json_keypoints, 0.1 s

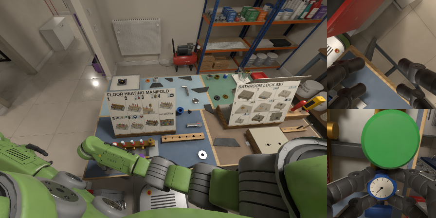R 297 280 86, 0 0 -100, -99 -12 0, 14, tips 19 -14 145, 18 16 145, -18 14 145, -18 -14 145. L 297 558 218, 0 0 -100, 72 69 0, 40, tips 18 28 147, 18 -28 146, -18 -28 146, -18 28 147. Base. Head -6 54. Camera 104 -4 844, 58 -6 -81, -10 -99 0
{"right": {"points": [297.2, 280.2, 205.7, 313.8, 282.4, 85.7, 280.4, 278.5, 85.7], "thumb": [19.3, -14.2, 144.9], "index": [18.4, 15.5, 144.9], "middle": [-18.4, 14.5, 144.7], "ring": [-18.4, -13.6, 144.7]}, "left": {"points": [297.0, 558.1, 337.7, 318.6, 579.2, 217.8, 275.5, 537.6, 217.7], "thumb": [18.4, 27.6, 146.7], "index": [18.4, -28.3, 146.5], "middle": [-18.4, -27.7, 146.3], "ring": [-18.4, 28.0, 146.8]}, "base": [0.0, 0.0, 0.000], "head": [-0.100, 0.950]}

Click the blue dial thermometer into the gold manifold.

{"right": {"points": [297.4, 280.6, 205.8, 307.2, 282.1, 85.8, 287.3, 279.9, 85.8], "thumb": [18.8, -11.2, 143.9], "index": [18.9, 11.0, 143.4], "middle": [-17.9, 10.5, 143.2], "ring": [-17.9, -9.6, 143.2]}, "left": {"points": [297.1, 558.5, 337.8, 318.8, 579.8, 217.9, 275.4, 538.0, 217.7], "thumb": [18.4, 27.5, 146.9], "middle": [-18.4, -27.6, 146.3], "ring": [-18.4, 28.4, 146.7]}, "base": [-0.1, -0.2, 0.000]}
